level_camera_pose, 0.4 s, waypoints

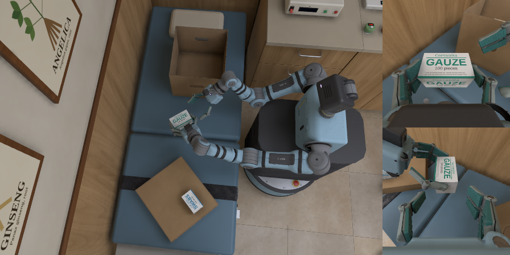R -4 1389 581, -67 63 -39, -48 3 88, 90. L -80 1408 529, -42 53 74, 86 -2 51, 99. Camera 2211, -2 94 33, 100 2 0
R499847395433563461452503588090 L480852382458553574586498551099

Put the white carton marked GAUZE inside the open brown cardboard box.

R499848395434564461452504588090 L481851383460553575588497548097
